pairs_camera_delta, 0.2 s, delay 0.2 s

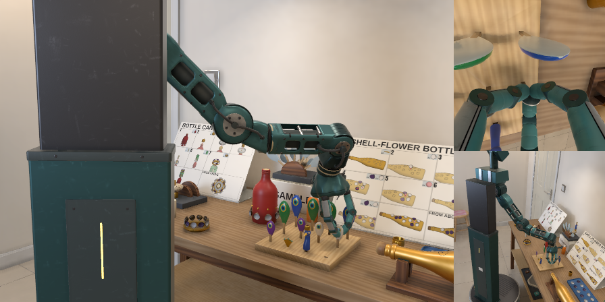R 289 205 1038, 20 98 -1, 38 -9 -92, 4, tips 0 -9 151, 8 5 151, -11 7 153. Base. Camera 424, 2 -99 -16

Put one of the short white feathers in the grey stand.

position x=+1 y=-11 z=-2 rotation rx=+0.1 ry=+0.0 rz=-0.1 grip=-4 thumb thumb_x=+0 thumb_y=+7 thumb_z=-4 index index_x=-11 index_y=-4 index_z=-6 middle middle_x=+17 middle_y=-10 middle_z=-10 | base forward=+0 left=+0 turn_left=+0.0
